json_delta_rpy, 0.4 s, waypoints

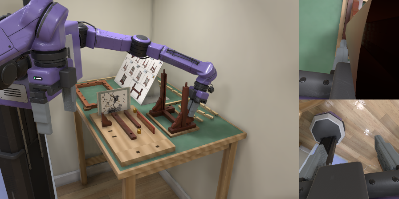R 349 -383 362, 0 0 -100, 0 -100 0, 94. L 600 281 65, -26 -23 -94, -66 75 0, 11. Base. Camera 660 -843 653, -20 88 -43, 97 23 3

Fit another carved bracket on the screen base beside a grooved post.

{"right": {"position": {"x": -0.9, "y": -1.0, "z": 0.4}}, "left": {"position": {"x": -0.1, "y": 1.3, "z": -11.6}, "rotation": {"roll": 0.1, "pitch": -0.1, "yaw": 0.1}, "grip": 0.00}}
